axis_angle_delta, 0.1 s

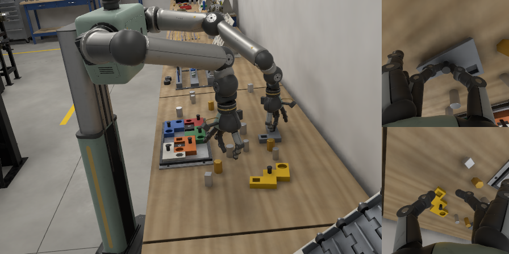R 534 -348 154, 0 1 -100, -72 69 0, 40, tips 0 -30 145, 23 102 129, 0 28 146, -23 99 133. L 667 74 41, 0 1 -100, -40 -92 -1, 8, tips 0 15 144, 23 -85 142, 0 -10 146, -23 -87 141. Base. Camera 694 -1444 772, -23 88 -42, 97 21 -9

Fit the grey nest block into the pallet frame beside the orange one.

right position: 0.0 0.0 0.0; thumb: 0.0 0.0 0.0; index: 0.0 -0.1 0.0; middle: 0.0 0.0 0.0; ring: 0.0 0.4 -0.4
left position: 0.1 0.0 0.7; rotation: -0.94 -0.31 0.18 0.1; gripper: 0.0; thumb: 0.0 -2.4 -1.3; index: 0.0 0.5 0.2; middle: 0.0 3.4 -2.2; ring: 0.0 -0.2 -0.1
base: 0.0 0.0 0.0
